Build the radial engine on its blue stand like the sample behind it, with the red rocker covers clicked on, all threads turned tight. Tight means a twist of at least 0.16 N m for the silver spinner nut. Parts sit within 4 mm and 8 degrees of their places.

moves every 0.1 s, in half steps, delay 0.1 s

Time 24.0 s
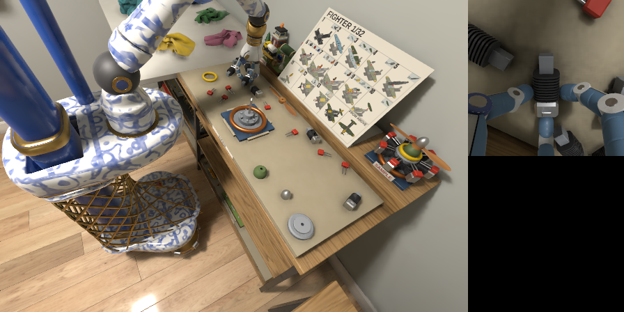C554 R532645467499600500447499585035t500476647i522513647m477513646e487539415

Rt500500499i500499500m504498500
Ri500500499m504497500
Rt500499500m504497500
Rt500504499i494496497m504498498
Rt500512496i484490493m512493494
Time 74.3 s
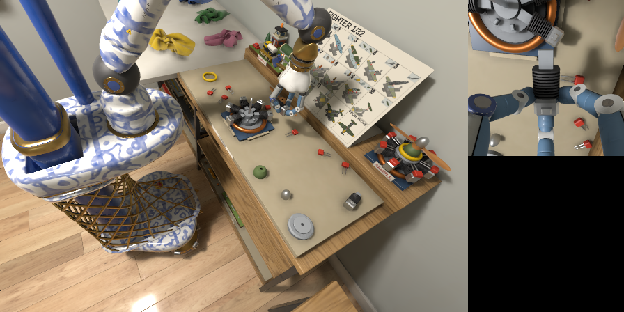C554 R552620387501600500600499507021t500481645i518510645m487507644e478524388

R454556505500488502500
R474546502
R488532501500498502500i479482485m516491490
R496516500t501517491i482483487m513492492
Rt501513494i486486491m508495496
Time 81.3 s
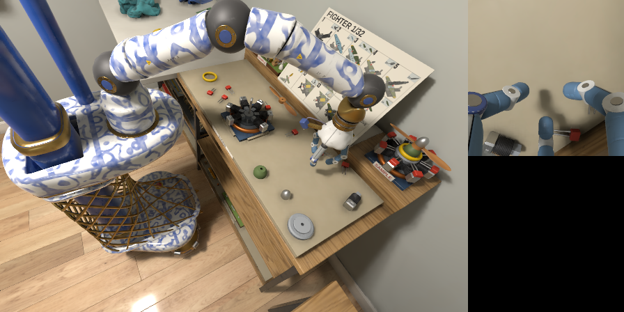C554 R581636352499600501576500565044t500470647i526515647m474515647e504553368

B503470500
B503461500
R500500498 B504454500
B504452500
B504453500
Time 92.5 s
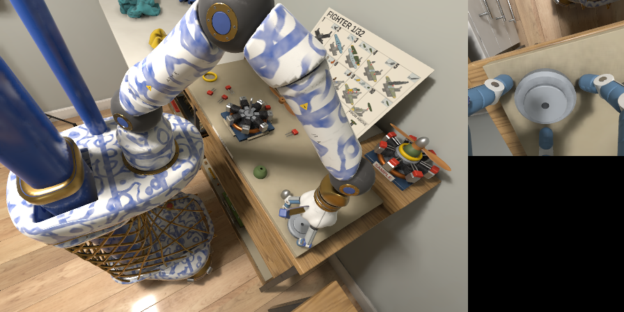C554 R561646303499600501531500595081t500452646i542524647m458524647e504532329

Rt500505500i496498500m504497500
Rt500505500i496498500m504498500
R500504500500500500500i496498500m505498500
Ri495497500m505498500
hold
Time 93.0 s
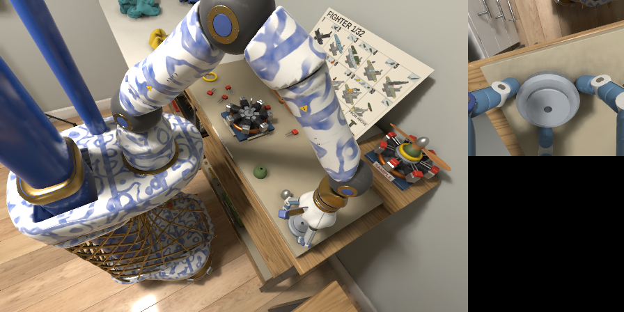C554 R561647303500600501531499595072t500459646i540523647m461522647e504532329

Rm505498500
R500502500
R498500500i499500500m501500500
Rt500503500i495498499m504497499
R500498500t500507499i491495498m509495498
R500482506t500509498i488493497m513493497
R495464516
R485450539
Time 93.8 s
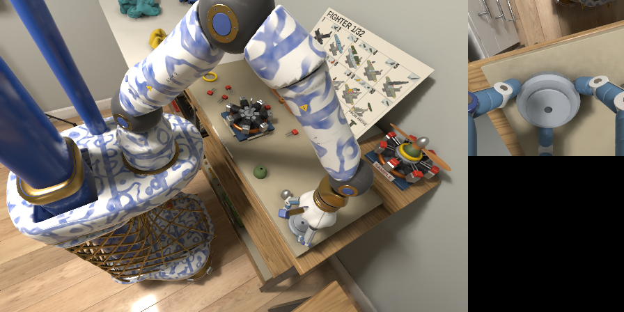C554 R561646303500600501531499595067t500461646i537521646m463521646e504531329

R479446565
R474446582
R471450590
R469456594
R469460598
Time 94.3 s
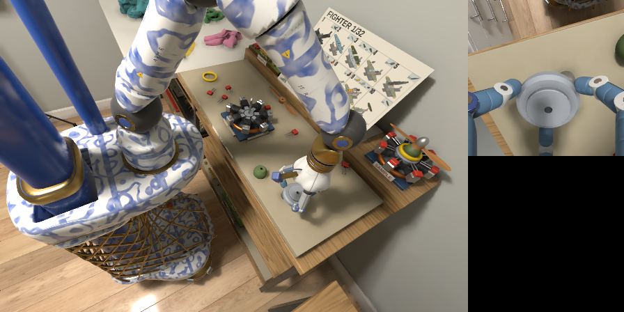C554 R555632321500600500531500595067t500462646i537521646m463521646e492521340

R469462598
R469464598
R469466600
R469468600
R469472600
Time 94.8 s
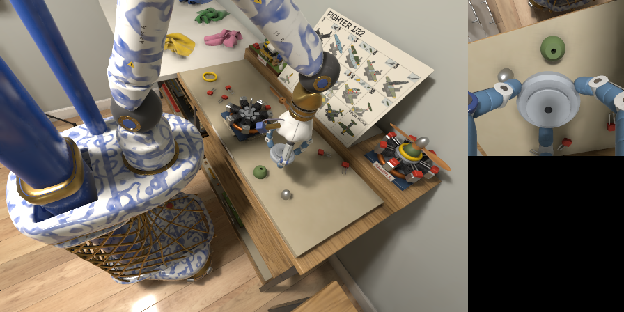C554 R546622347500600500531500595067t500462646i537521646m463521646e478515349

R469474600
R469476602
R468480604
R468484604
R469488602
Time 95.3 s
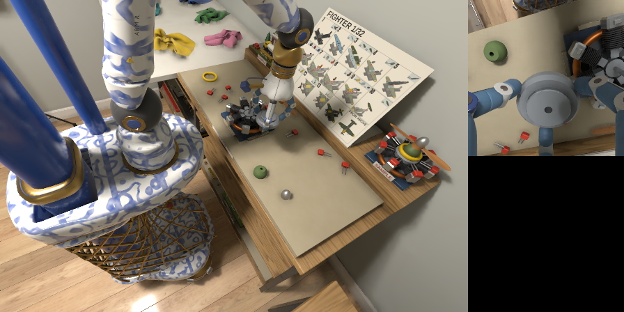C554 R537615375500600500531501595067t500462646i537521646m463521646e469513354

R469498596
R472506588
R479512567
R487514541
R495510518
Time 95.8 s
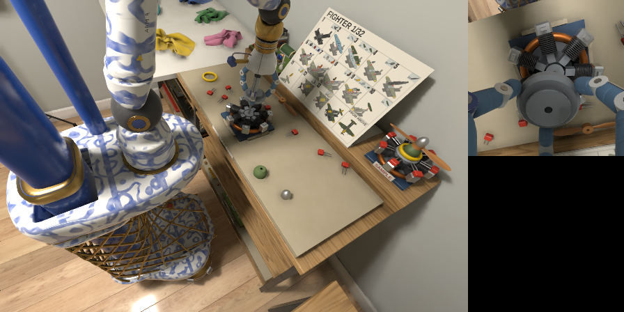C554 R529615399499600499531501595067t500462646i537521646m463521646e471513359

hold
hold
hold
R502508498
R500514498
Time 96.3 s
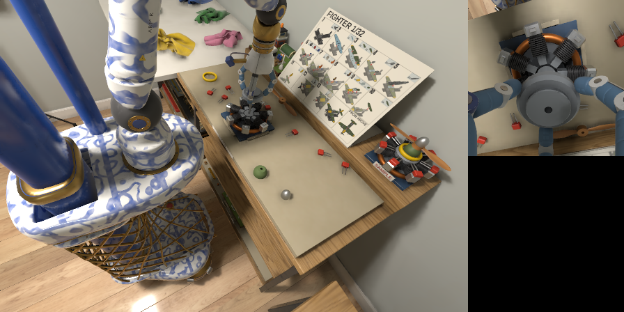C554 R528617401499600500531500595067t500462646i537521646m463521646e472514360

R500516498
R500516498
R500514500
R500512500
R500508500
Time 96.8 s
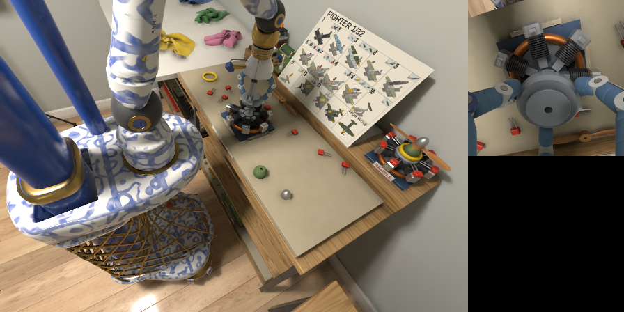C554 R528621401499600500531500595067t500461646i537521646m463521646e474514360

hold
hold
R500502500
hold
hold
R498502498
R498504498
R500506500
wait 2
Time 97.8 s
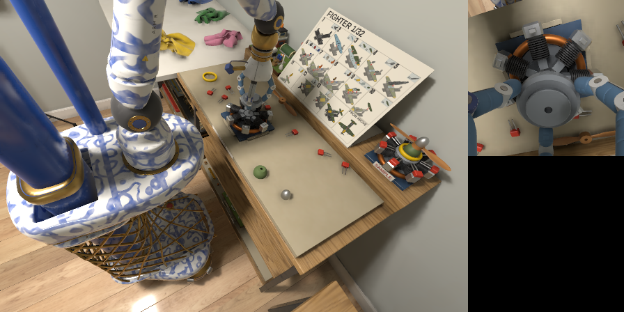C554 R528622401499600500531500595067t500461646i537521646m463521646e474514360

hold
R500514500
R502532500
R502542502
R500542500t500506499i491496499m509496499
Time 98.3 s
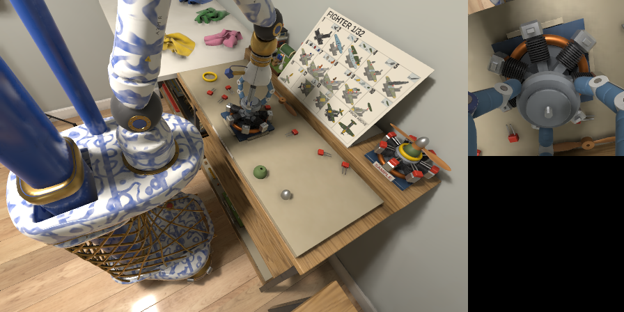C554 R528627401499600500531500595067t500461646i537521646m463521646e476515361

R500534500t500502500i497499500m503499500
R500524500t500499500i500501500m499500500
R500512500t500499500i501501500m499501500
Rt500498500i502501500m499501500
Rt500498500i502501500m498502500
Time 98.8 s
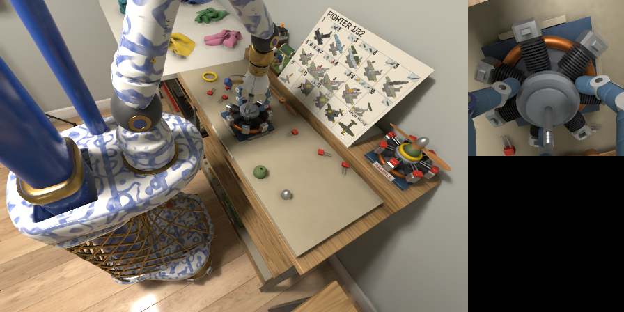C554 R528634401499600500531500595070t500459646i539522646m462522646e481517363

Rt500497500i503501500m496502500
Rt500497500i501501500m496503500
Rt500497500m496503501
Ri499500500
R502498500t500502500i497499500m501499501
R500486498t500505500i493496500m508495500
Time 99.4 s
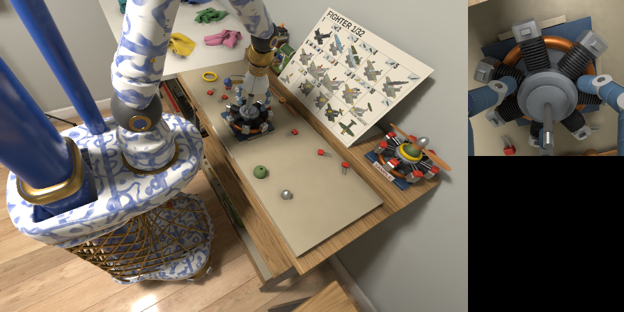C554 R528634401499600500531500595077t500455646i540523646m459524646e481517363

R496472494i490494500m510494500
R482466477t500505500i496497500m509495500
R469470458t500505500i496497500m504498500
R463480433t500501500i499499500m501500500
R464490415t500504500i493496499m505497499
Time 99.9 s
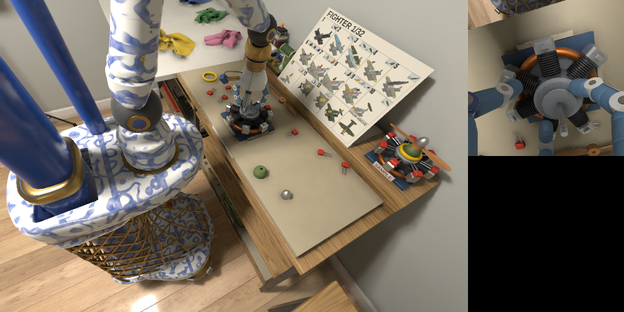C554 R524627394500600500531500595058t500463646i532518647m469518647e473514359

R477500406t500502500i498500500m501499500
R491508403t500503499i497498499m504498499
R509516402t500501500i502501500m499501500
R523520403t500500501
R537524410t500499501
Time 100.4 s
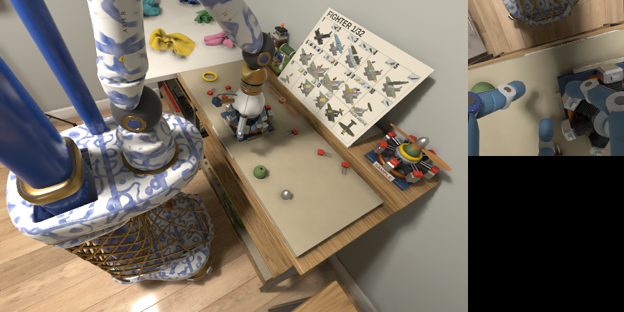C554 R521629368499600501531499595052t500466646i529517646m471517646e462512353

R548526417
R554530424
R553530434
R540526451
R524522468
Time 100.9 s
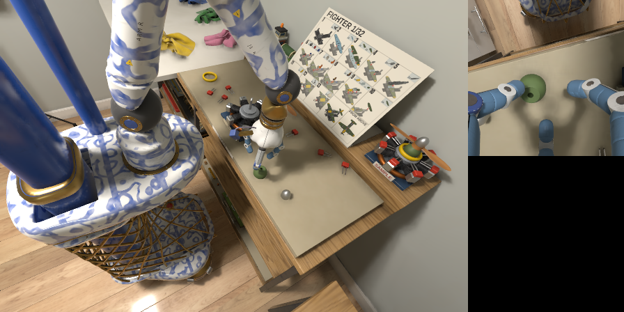C554 R534636348499600501531499595054t500465647i530517646m470517646e476514350

R513514483
R504504494
hold
hold
R500512500
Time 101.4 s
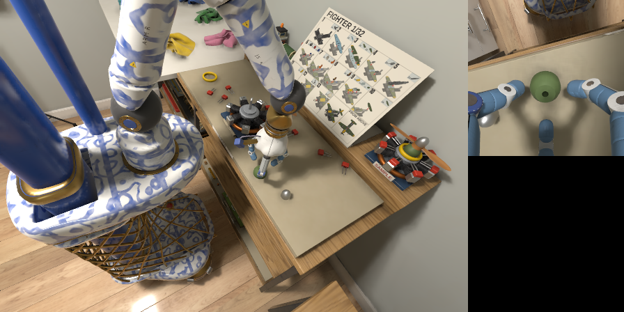C554 R536638345499600501531500595054t500465647i530517646m470517646e481516349

R500522500
R502528500
R502530500
R500528500
R500520500t500504500i498499501m501499501
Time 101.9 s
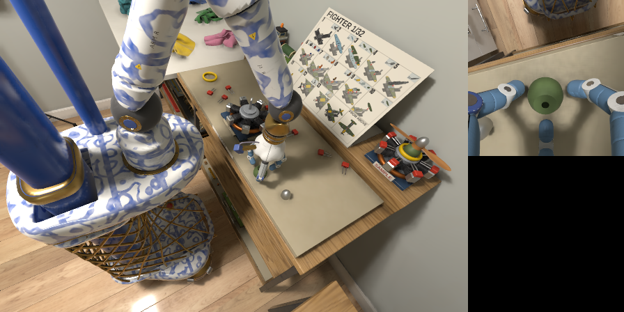C554 R536645345499600501531500595054t500465647i530517646m470518646e486518349

R498512500t500506500i493497501m506496501
R500506500i491495500m508495500
Rt500506500i495497500m505497500
Rt500505500i495497500m506497500
Rt500503498i496498498m505497498
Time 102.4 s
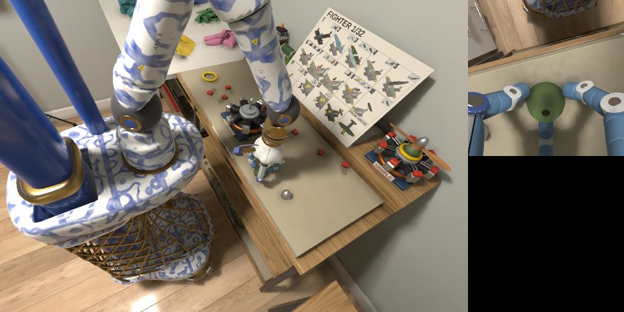C554 R536647345500600501531499595042t500472647i525514647m474515647e488519348

Rt500505497i491495496m509495496
Rt500508497i488493495m513493495
R498500500i489494496
R498498500
Rm511494496
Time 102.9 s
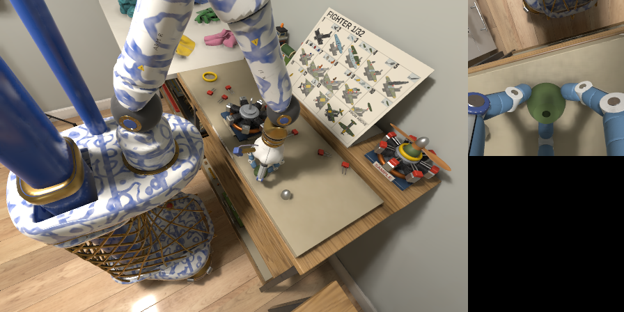C554 R536647345500600501531500595039t500473646i524513646m476514646e488519348

R500496500
R500480504i489495496
R497460512
R494444534
R494432558
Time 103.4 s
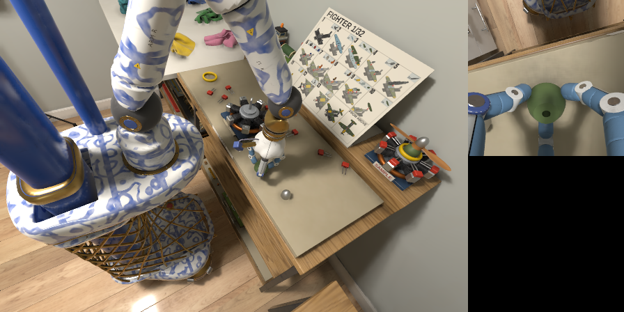C554 R536641347500600500531500595039t500473646i524513646m476514646e484517349

R490432578
R489436589
R487442595
R487448597
R487454601
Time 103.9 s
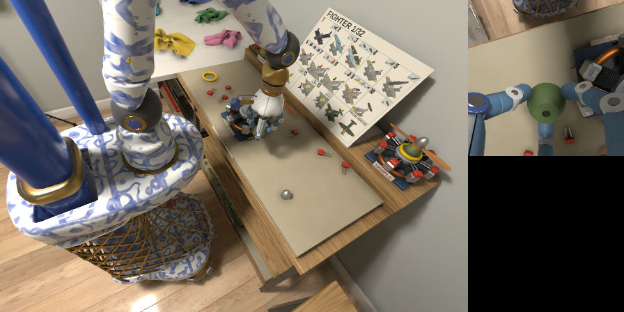C554 R532624370500600500531500595039t500474646i524513646m476514646e470513354

R488460603
R489470601
R489480595
R491496574
R494506550
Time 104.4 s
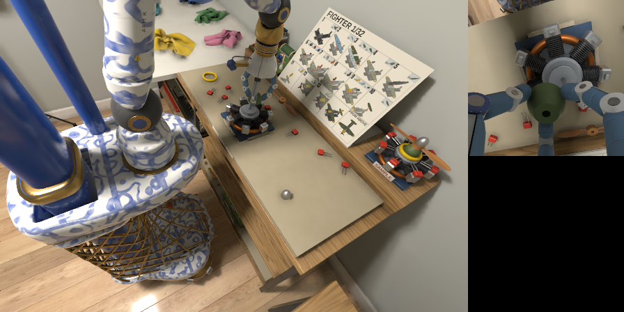C554 R529615396499600499531501595039t500474646i524513646m476514646e469513358

R496508526
hold
hold
hold
hold
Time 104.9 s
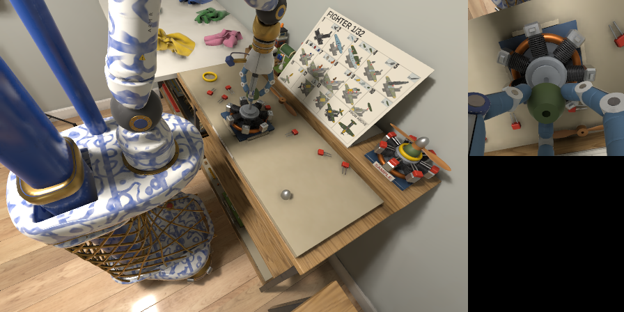C554 R528617401499600500531500595039t500474646i524513646m476514646e471514360

R500508500
R500516500
R500518500
R500516500
R500514500
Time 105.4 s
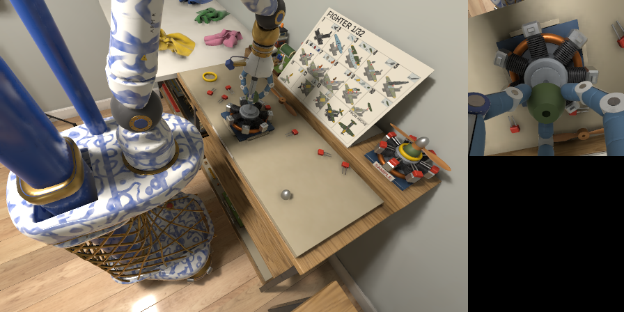C554 R528620401499600500531500595039t500473646i524513646m476514646e473514361

R500512500
R500508500
hold
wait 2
R500502498
hold
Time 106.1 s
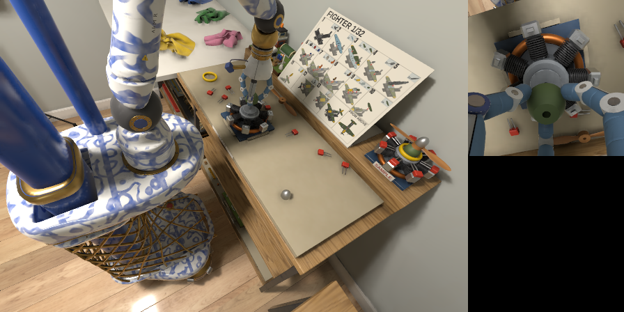C554 R528621401499600500531500595039t500474646i524513646m476514646e474514361

hold
R500502498
R500504498
hold
hold
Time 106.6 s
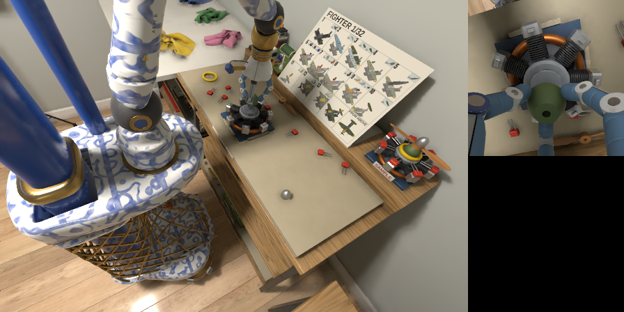C554 R528622401499600500531500595039t500474646i524513646m476514646e474514361

hold
R500512500
R500524500
R502530502t500507497i489496496m512495496
R500528500t500505498i491497497m509496497
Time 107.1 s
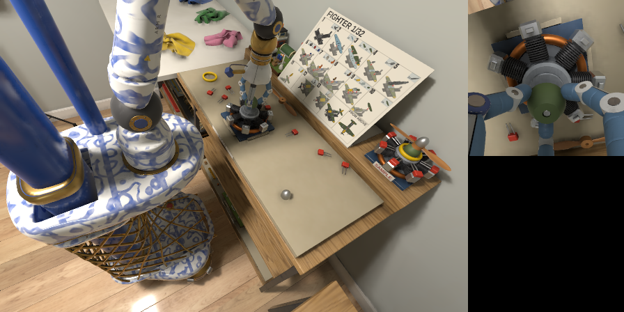C554 R528625401499600500531500595039t500474646i524513646m476514646e476515362

R500524500t500502499i497499499m503499499e516506499
R500518500t500499500i501500500m499500500e514504497
Rt500499500i501500500m499500500
R500502500t500498500i501501500m498501500
Rt500498500i501501500m498501500
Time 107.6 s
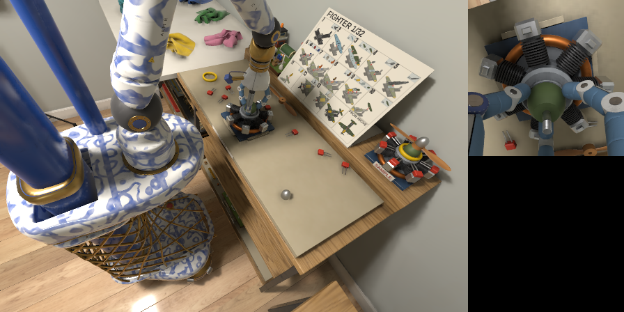C554 R528631401499600500531500595042t500472646i526514646m474515647e480516362

Rt500495500i504503500m496502500
Rm497502500
Rm498501500
Ri501501500
Rt500499500
R500498500
R500484500
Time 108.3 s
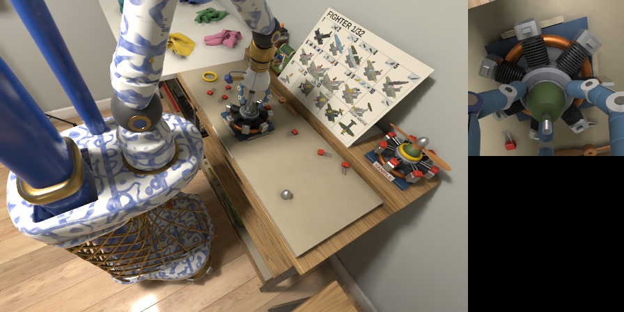C554 R528631401499600500531500595052t500467646i529517647m471517647e480516362

R498468502t500497500i503501500m497502500
R496458506t500491500i507504500m493504500
R491458515t500489500i510506500m490506500
R479472539
R466488560
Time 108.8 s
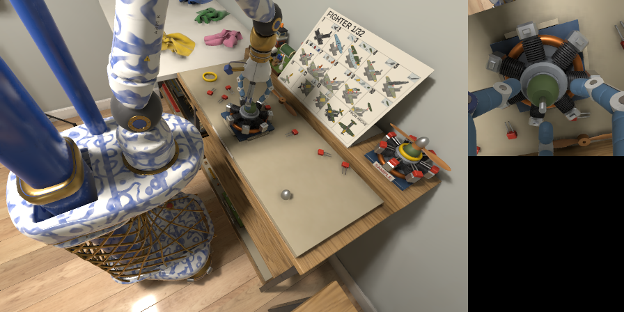C554 R527623403499600500531500595066t500458646i535520647m465520647e475514361

R458500577t500498500
R454510583
R452516585
R450520585
R452524585
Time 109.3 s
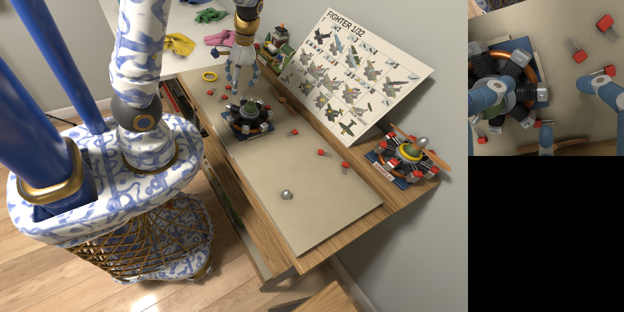C554 R516623423499600499531501595076t500454646i540523647m460523647e476516368

R452526585
R452528583
R454528583
R454530583
R454534581
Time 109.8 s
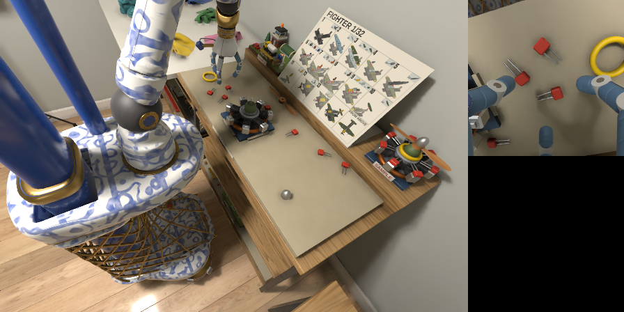C554 R503630446499600499531501595076t500454646i540523646m460523647e482522382

R456534575
R461532567
R470528550
R482522533
R491510515
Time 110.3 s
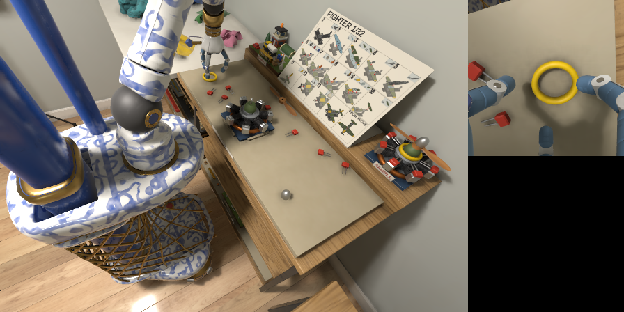C554 R492639464499600499531501595076t500454646i540523646m460523647e483532398

hold
hold
hold
R500514500
R500526500
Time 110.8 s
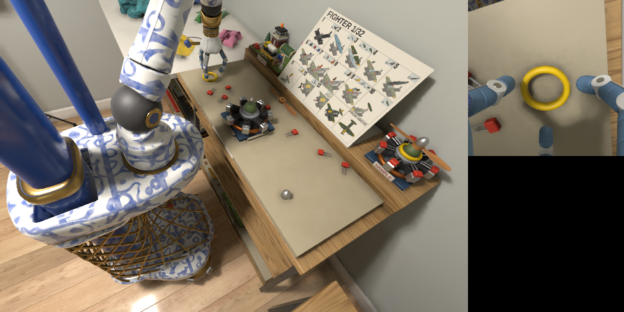C554 R490641467499600500531501595076t500454646i540523646m460523647e483533400

R500528498
R500524498t500503500i498499500m502499500
R500514498t500508500i496498500m504497500
R500506500t500505500
R500502500t500505500i496497500m504497500
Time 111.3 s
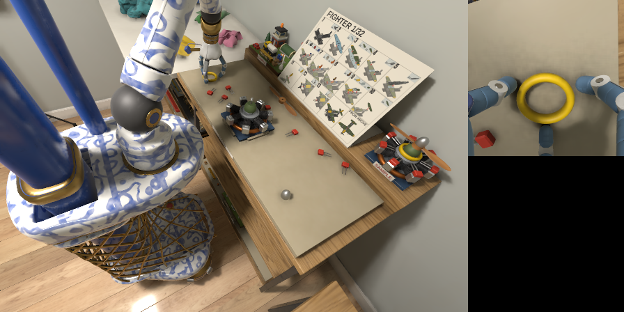C554 R490647467499600500531501595072t500457646i538522647m462522647e484535402

Rt500504500i496497500m504498500
Rt500504500i496497500m505498500
Rt500499500i499500500m505498500
Rt500501500i499500500m501500500
Rt500504499i495497499m505497499
R500500500t500508499i490495498m510495498
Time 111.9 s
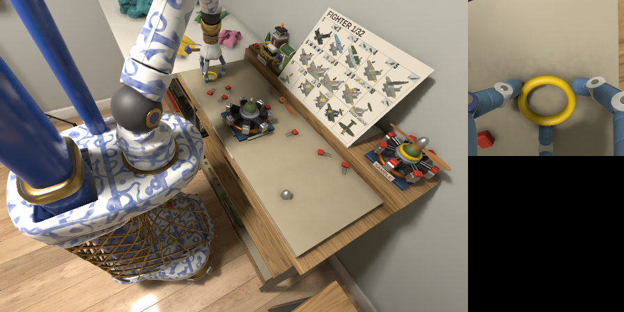C554 R490647467499600500531500595063t500463646i535520647m464520647e483535402

hold
Ri491495498m509495498
Rt500506498
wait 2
R500496498
R500482496
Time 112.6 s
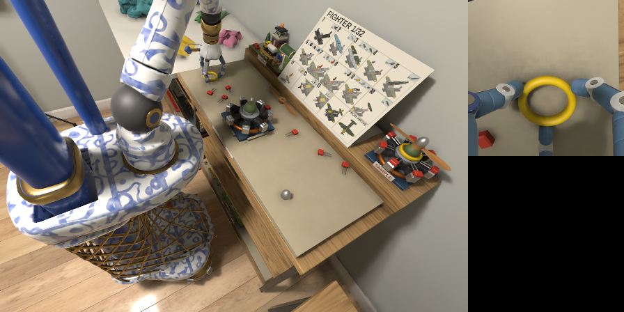C554 R490647467499600500531501595061t500464646i534520647m465520647e484535402

R505464492
R516446473
R528436452
R537436436
R541442427
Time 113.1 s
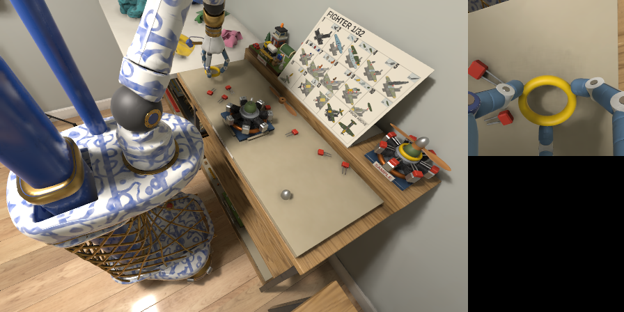C554 R494636461499600500531500595061t500464646i534520647m465520647e482529394

R546450419498502500500
R548454415
R548460415
R550464413
R551468411
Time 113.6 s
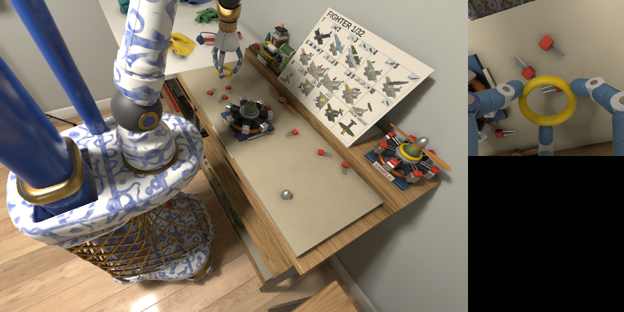C554 R506623439499600500531500595061t500464646i534520647m465520647e478518375

R551472411
R551476411
R551482411
R550488413
R546494421
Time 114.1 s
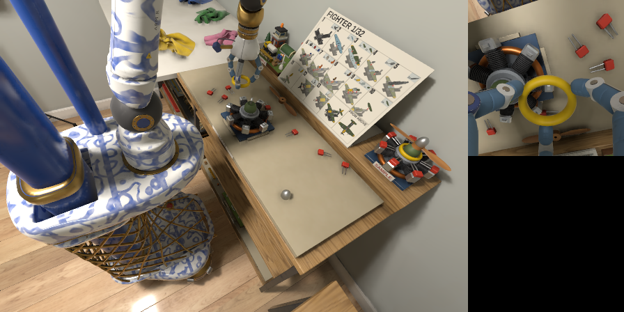C554 R520616415499600500531500595061t500464646i534520647m465520647e471514363

R534504440
R523510460
R511508481
hold
R500500500
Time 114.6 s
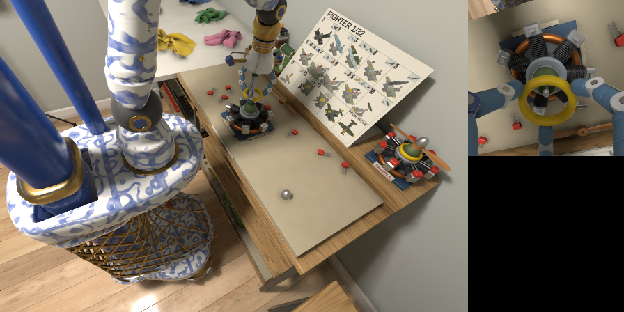C554 R528616401499600500531500595061t500464646i534520647m465520647e471514360

hold
R500502500
R500514500t500506499i491495498m510496498
R500532500
R500548498
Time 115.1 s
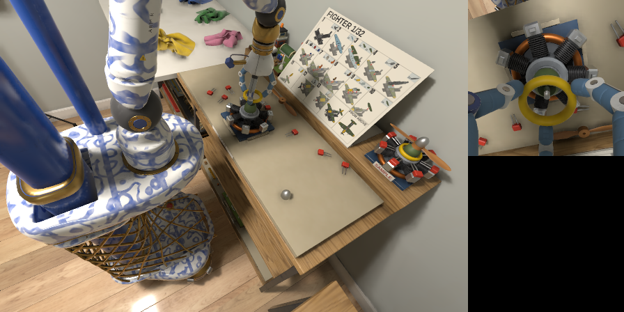C554 R528619401499600500531500595061t500464646i534520647m465520647e472514360

R500554500
R498544500
R498530500t500504499i493496499m507497499
R500522500t500501500i498499500m502499500
R500518500t500499500i501500500m499500500
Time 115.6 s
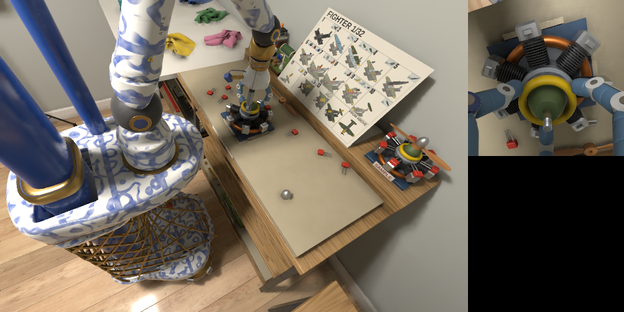C554 R528630401499600500531501595061t500464646i534520647m466520647e478516362

R500510500t500499500i501501500m499501500
Rt500498500i501501500m498501500
Rt500498500i502501500m498501500
Rt500494500i503502500m497502500
Rm498501500
Rm499500500
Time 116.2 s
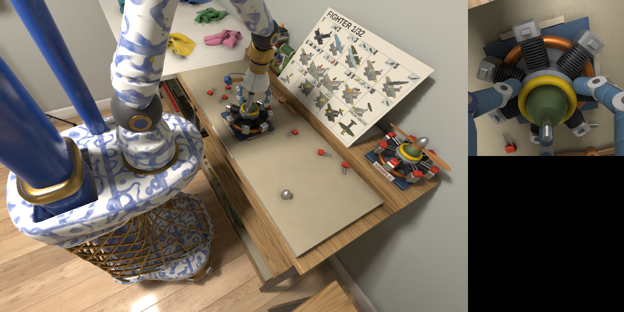C554 R528632401499600500531500595068t500460647i537521647m463522647e480516363

hold
hold
R500498498t500503500i497498500m503499500
R500484498t500508500i492496500m507496500
R500464500t500512500i489494500m511494500
R508442499500496500500t500512500i489494500m511494500
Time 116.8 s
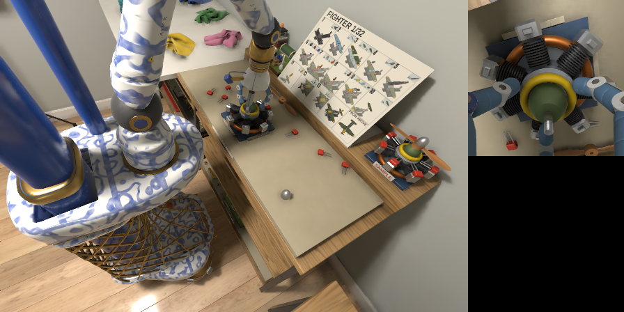C554 R528630401499600500532500595062t500462647i534520647m466520647e479516363

R520430495500494500500t500511500i490494500m511494500
R543440489500492500500t500504499i495497498m505497498
R563462485500490500500t500501500i498499500m502499500
R582492482500488500500t500501500i498499500m502499500
R590516478500488500500t500505499i494497499m506496499
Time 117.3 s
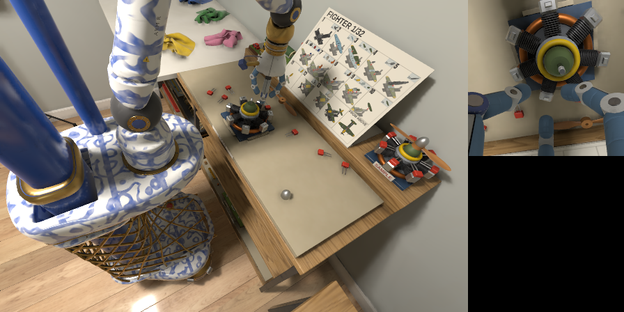C554 R539616398499600500524500597039t500472646i524514646m476514646e477515360

R590534478500486500500t500501500i499499500m500499500
R586548480500484500500t500503499i496497498m504497498
R580558482500486498500t500499501i502501501m498501501
R573566483500488498500m499501501
R561568484500490498500
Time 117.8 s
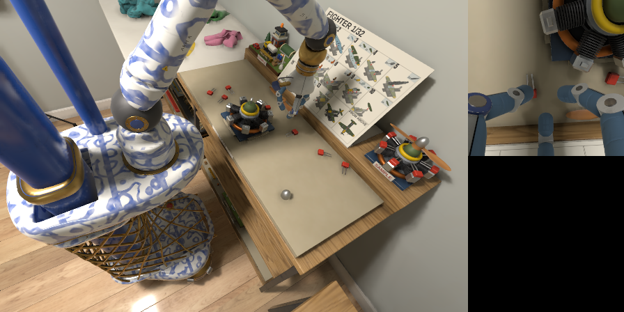C554 R563627393498600500511500599032t500475646i521512646m479512646e497524362

R549564488500492498500
R533552492
R518536497500498498500
R508518499
hold
